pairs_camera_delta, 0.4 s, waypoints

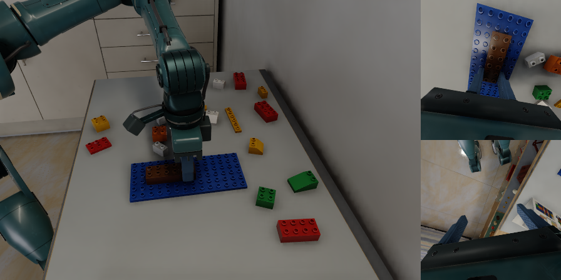R -395 61 190, -1 75 66, 73 -44 52, 110. L -46 54 585, -1 75 66, -17 -66 74, 30. Base. Camera 463, 2 -75 -66

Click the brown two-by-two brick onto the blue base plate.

R: position x=+1 y=+0 z=+0 rotation rx=+0.0 ry=-0.1 rz=+0.1 | L: position x=+1 y=-2 z=-2 rotation rx=+0.0 ry=-0.1 rz=+0.1 grip=-9 | base forward=+0 left=+0 turn_left=+0.0
